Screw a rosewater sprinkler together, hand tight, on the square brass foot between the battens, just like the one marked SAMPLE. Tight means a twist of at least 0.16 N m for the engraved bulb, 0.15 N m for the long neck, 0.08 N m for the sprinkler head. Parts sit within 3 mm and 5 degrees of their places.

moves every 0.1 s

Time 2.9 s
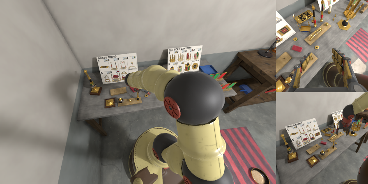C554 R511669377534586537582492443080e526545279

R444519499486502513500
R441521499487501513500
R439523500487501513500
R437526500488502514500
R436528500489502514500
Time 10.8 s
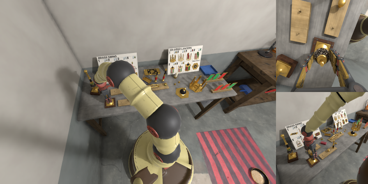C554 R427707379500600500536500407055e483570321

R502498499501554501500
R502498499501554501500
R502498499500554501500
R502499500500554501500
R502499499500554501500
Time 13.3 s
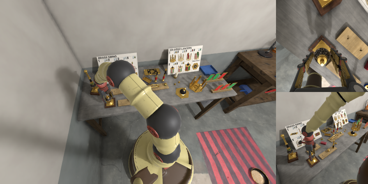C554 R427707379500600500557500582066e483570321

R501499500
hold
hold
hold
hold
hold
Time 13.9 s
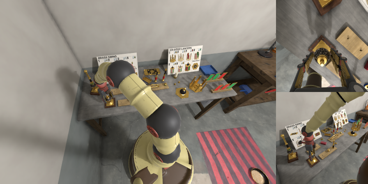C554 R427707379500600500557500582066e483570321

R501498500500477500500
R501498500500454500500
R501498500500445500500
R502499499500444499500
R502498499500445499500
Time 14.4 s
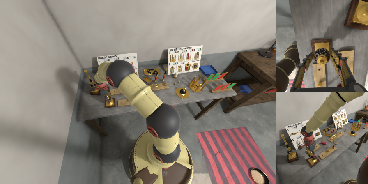C554 R427707379500600500474500597066e482570321

R501498499500445500500
R501498500500445500500
R502499500500445500500
R502498500500445499500
R502498500500445499500
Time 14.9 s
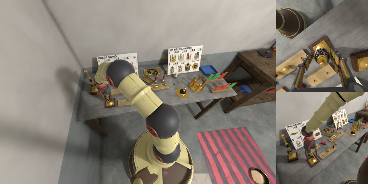C554 R427707379500600500404500527066e482570321

R501498499500445500500
R501498499500445500500
R501498500500444500500
R501498500500444499500
R501498500500445499500
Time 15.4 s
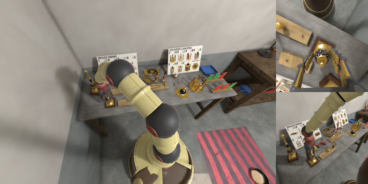C554 R426707379500600500429500430066e482570322

R501498500500445500500
R502499499500445500500
R502498499500445500500
R501498500500445500500
R501498500500445499500
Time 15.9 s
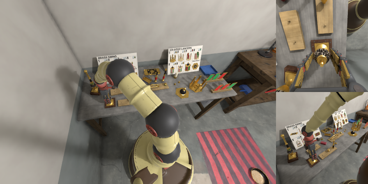C554 R427707379500600500525500403066e482569322

R501499499500445499500
R501498499500447500486
R502498500500460500500
R502498500500474500500
R501498499500487500500
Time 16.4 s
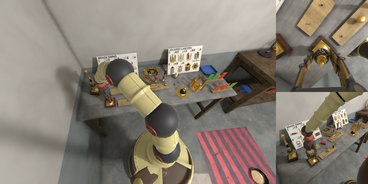C554 R427707379500600500584500445057e482569322

hold
R502499499500500500494
Re501509498
Re501509498
hold
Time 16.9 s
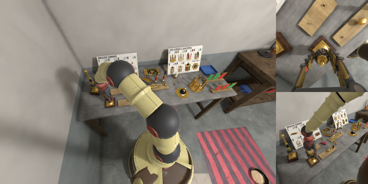C554 R427707379500600500584500446055e483570321

hold
R502499499500524501500
R502499499500547501500
R502499499500555501500
R501499499501555501500
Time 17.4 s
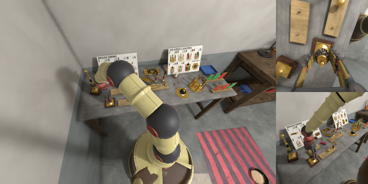C554 R427707379500600499544499410055e483570321

R501499499501555501500
R501499499501556501500
R501499499500556501500
R501499500500555501500
R501499499501555500500
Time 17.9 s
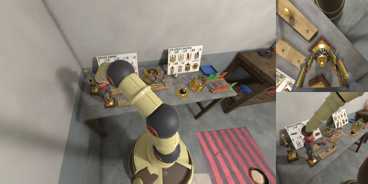C554 R426707379500600499436499423055e482570322

R501499499501555500500
R501499499500555500500
R502499499500555500500
R501499500500555500500
R501499500500556500500
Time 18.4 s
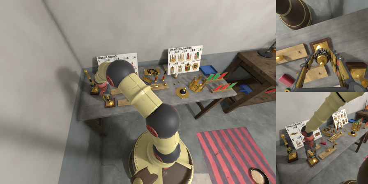C554 R426707379500600500401500517055e482570322

R502499500500556500500
R502499500501555501500
R502499500501555501500
R501499499500555501500
R502499499500555501500
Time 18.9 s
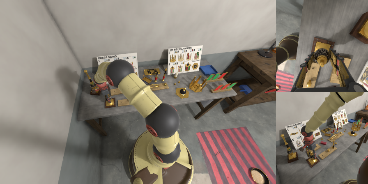C554 R427707379500600500456501590055e482570322

R502499499501555501500
R502499499501556501500
R502499499501553500514
R502499499500540500511
R502499499500526500500
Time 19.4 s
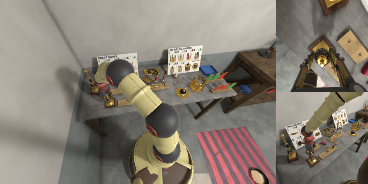C554 R427707379500600499551501586058e482570322

R502499499501513500500
hold
hold
hold
hold
hold
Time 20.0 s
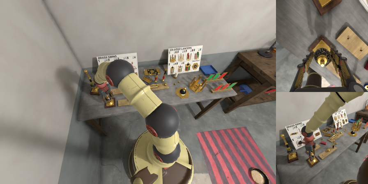C554 R427708379500600500557500582066e482570322

R501498500500477500500
R501498500500454500500
R501498499500445500500
R502498499500444500500
R502498500500445500500
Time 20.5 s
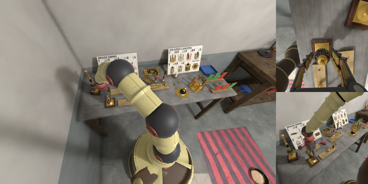C554 R427707379500600500474500597066e482570322

R501498500500445499500
R501498500500445499500
R501498499500445500500
R502498499500445500500
R502498500500445499500
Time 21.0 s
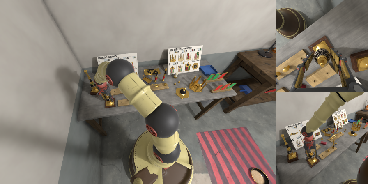C554 R427707379500600500404500527066e482569322

R501498500500445499500
R501499500500444500500
R501499500500444500500
R502498500500445499500
R502498499500445499500
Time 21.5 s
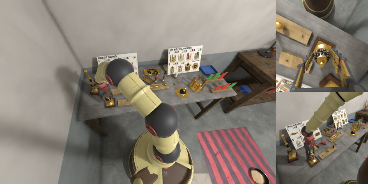C554 R427707379500600500429500430066e482569322

R501498499500445500500
R501498499500445500500
R501498500500445500500
R502499500500445499500
R502499500500445499500
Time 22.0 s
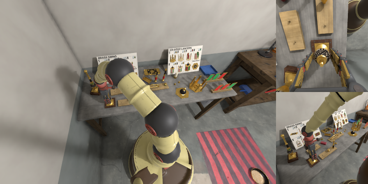C554 R427707379500600500525500403066e482569322

R501498499500445500500
R501498499500447500486
R501498499500460500500
R501498500500474500500
R501498500500487500500
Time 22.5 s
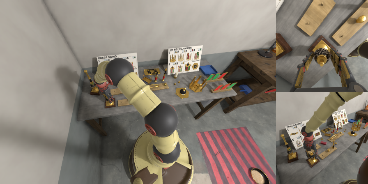C554 R427707379500600500584500445065e482569322

hold
hold
hold
R502498499500501500494
hold
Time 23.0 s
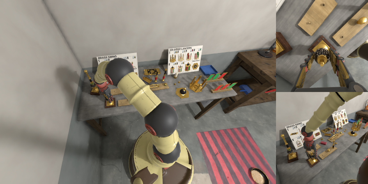C554 R427707379500600500584500446055e482569322

hold
R502498499500523500500
R502499499500546501500
R502499499500555501500
R502499499500556501500
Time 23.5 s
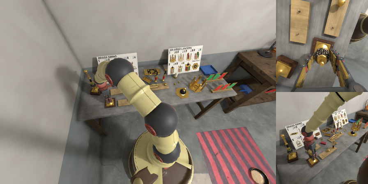C554 R427707379500600500535500406055e482569322

R502499499500556500500
R502499499500556500500
R502499499500556501500
R502499499501556501500
R502499499500556500500
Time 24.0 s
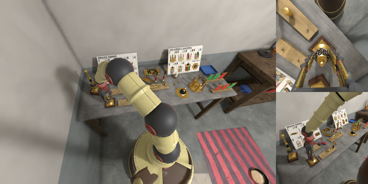C554 R426707379500600500436500423055e482569322

R502499498500556500500
R502499498500556500500
R502499498500556500500
R502499498500556501500
R502499498500556501500
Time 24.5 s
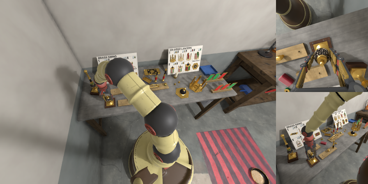C554 R427707379500600500401500516055e482569322

R501499498500556501500
R501499499500556501500
R501499499500556501500
R501499499500556501500
R501499499501556501500
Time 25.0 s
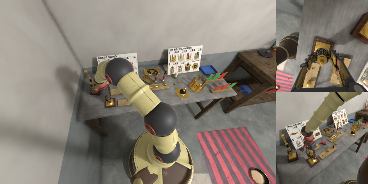C554 R427707379500600499465501594055e481569323

R501499499501556501500
R501499499501556501500
R501499500500553501514
R501499500500541500511
R501499499501526500500
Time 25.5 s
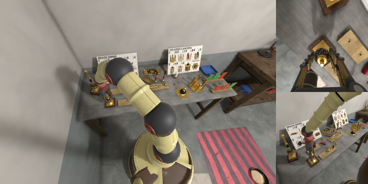C554 R427708379500600499552501586058e481569323

R501498499501512500500
hold
hold
hold
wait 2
R501499500500477500500
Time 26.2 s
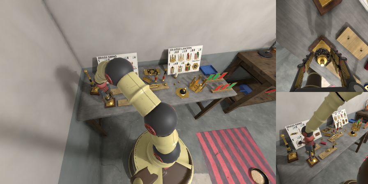C554 R427708379500600500557500582066e481569323

R501499500500454500500
R502498500500445500500
R502498499500445500500
R502498499500445500500
R501498499500445499500
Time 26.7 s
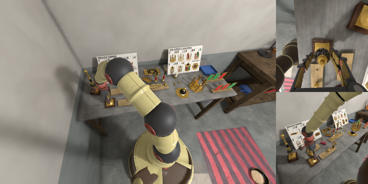C554 R427708379500600500465500594066e481568323

R501498500500445499500
R501498500500445500500
R502498500500445500500
R502498500500445500500
R501499499500444499500
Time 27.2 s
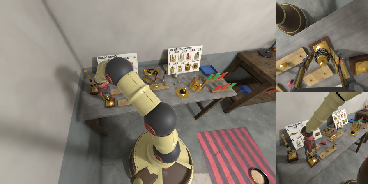C554 R427708379500600500401500517066e481568323

R501499499500444499500
R501498500500445500500
R502498500500445500500
R502498500500445500500
R501498500500445500500
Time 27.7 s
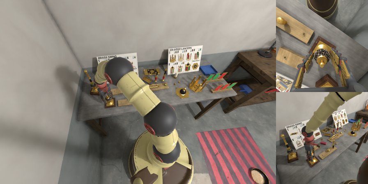C554 R427708379500600500436500423066e481568323

R501498500500445499500
R501498499500445499500
R501498499500445500500
R501498500500445500500
R502498500500445500500
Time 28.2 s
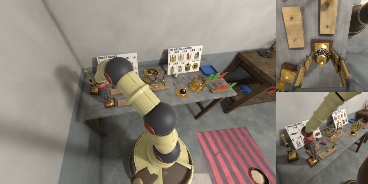C554 R427708379500600500534500406066e481568323

R501499500500447500486
R501499499500460500500
R501498499500474500500
R502498499500487500500
hold
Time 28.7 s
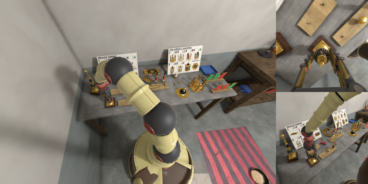C554 R427708379500600500584500446056e481568323

R502498500500500500494
hold
hold
hold
R502499499500524501500
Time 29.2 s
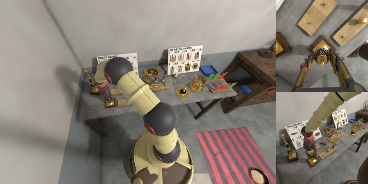C554 R427708379500600500582500443055e481568323

R502499499500547501500
R502499499500555501500
R501499499501555500500
R501499499501555500500
R502499499501555501500
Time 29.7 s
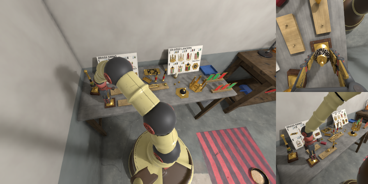C554 R427708379501600500493500400055e481568323

R502499499501555501500
R502499499500555501500
R502499499500556501500
R502499499500556501500
R502499499501555500500
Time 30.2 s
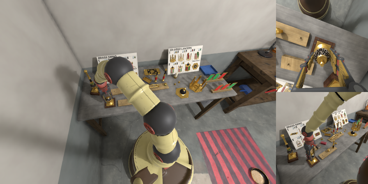C554 R427708379500600500410500456055e481568323

R502499499500555500500
R501499498500555500500
R501499498500555500500
R501499498500555500500
R501499498500555500500
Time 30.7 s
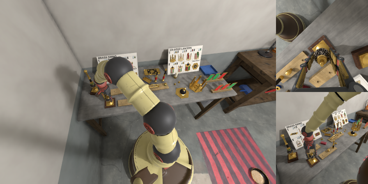C554 R427708379500600500417500555055e481568323

R501499498500556501500
R501499498501556501500
R501499499501555501500
R501499499500555501500
R501499499500555501500
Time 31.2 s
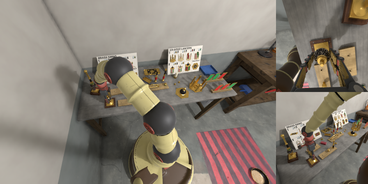C554 R427708379500600499506501600055e481568323

R501499499501553501515
R501499499501541500511
R501499499501526500500
R501499499500512500500
Re500506500
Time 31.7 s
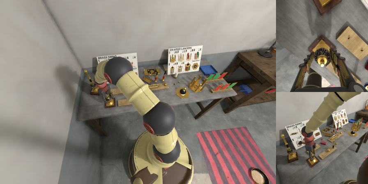C554 R427708379500600499557500582063e481568323

hold
hold
hold
hold
R501498500501478500500
R501498500500456500500
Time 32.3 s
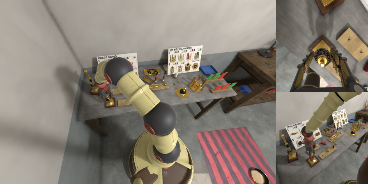C554 R427708379500600500546500589066e481568323

R501498500500447500500
R502498500500447500500
R502498499500447500500
R501498500500447500500
R501498500500447499500
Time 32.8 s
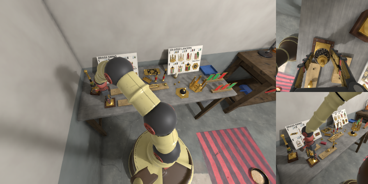C554 R427708379500600500450500587066e481568323

R502498500500447499500
R502499499500447500500
R502499499500447500500
R501498500500447500500
R501498500500447499500
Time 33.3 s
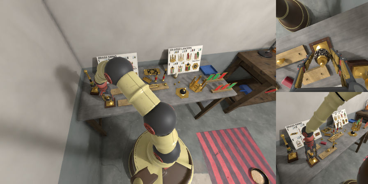C554 R427708379500600500400500504066e481568323

R501498500500447499500
R501499499500447500500
R502498499500447500500
R502498499500447499500
R501498500500447500500
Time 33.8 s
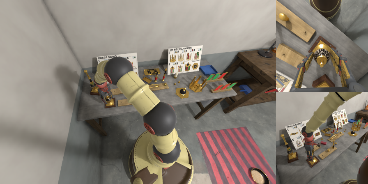C554 R427708379500600500443500418066e481568323

R501499500500447500500
R502498500500447500500
R501498499500447499500
R501498499500448499500
R501498499500447500500
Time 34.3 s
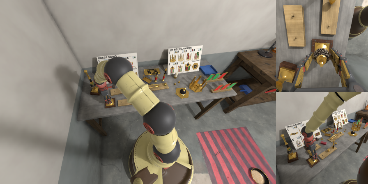C554 R427708379501600500538500408066e481568323

R501498500500447500500
R502498500500447500500
R502498500500447500500
R501498500500447500500
R501498499500447500500
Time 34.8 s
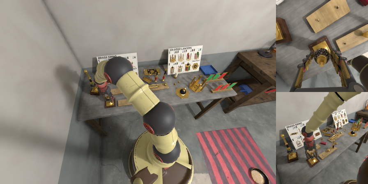C554 R427708379500600500598500483066e481568323

R501498499500450500486
R501498500500461500500
R501498500500475500500
R502499499500488500500
R502498499
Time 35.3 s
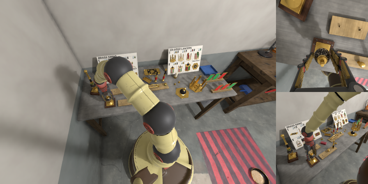C554 R427708379500600500590500543063e481568323

hold
R501498500
R501498500500500500495
hold
hold
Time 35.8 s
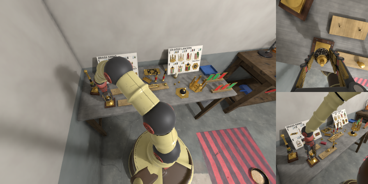C554 R427708379500600500590500544055e481568323

R501498500500522501500
R501498500500544501500
R501498500500551501500
R501498500501551501500
R501498500501552501500
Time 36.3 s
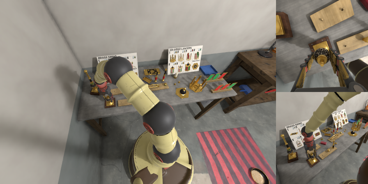C554 R427708379501600500597499474055e481568323

R502498500500552501500
R502498500500552501500
R502498499501552501500
R502498499501552501500
R502499499501552501500
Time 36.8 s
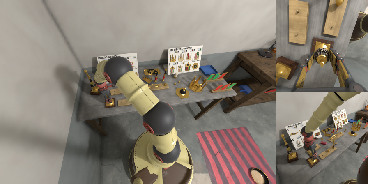C554 R427708379500600500541499409055e481568323

R502499499501552501500
R502499499501552501500
R502499499500552500500
R502499499500552500500
R502499499500552500500
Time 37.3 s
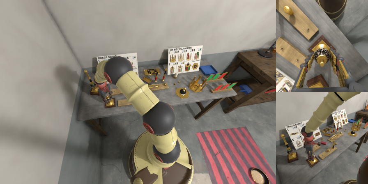C554 R426708379500600500439500421055e481568324

R502499499501552500500
R502499498501552500500
R502499498500551500500
R502499498500551500500
R502499498500552500500
